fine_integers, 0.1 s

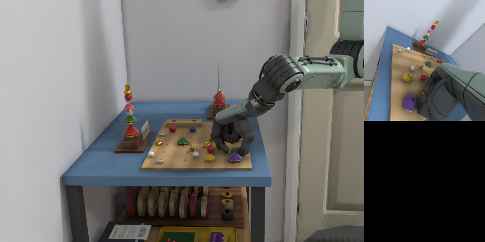R 436 342 768, 6 -3 -100, 86 -50 6, 1, tips 23 40 128, 25 68 130, 8 52 86, -13 48 76. Base. Camera 276 1308 1155, 27 -92 -29, -96 -27 -4
43568,34243,76832,26760,15424,527,88,2260,4028,12806,2454,6825,13018,809,5226,8577,-1328,4842,7631,0,0,0

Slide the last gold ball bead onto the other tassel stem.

43570,34252,76921,26759,15423,529,43,2260,4328,12706,2454,6525,12918,809,5226,8177,-1329,4843,7376,8,0,-1
